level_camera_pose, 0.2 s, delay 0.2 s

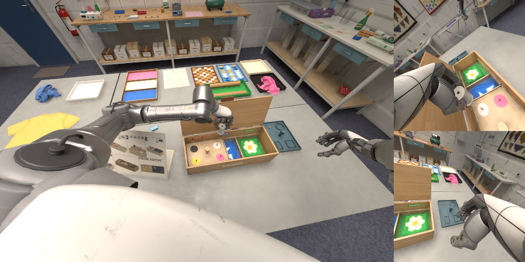R 516 486 260, -22 97 13, 50 0 87, 49, tips 13 18 134, 25 83 135, 7 84 135, -11 84 131. L 129 550 414, -1 100 -1, -97 -1 -22, 27, tips 15 -29 134, 25 -72 135, 6 -72 135, -11 -67 131. Base. Head 20 54. Camera 801, 0 82 58, 100 0 0
R629622315478597513550500587049t500500500i500500500m500500500r500500500 L532638354499600499403499478027t500500500i500500500m500500500r500500500 B500500500 E500500

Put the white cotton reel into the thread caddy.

L532659354500600500403500478012t498487497i499509498m500504499
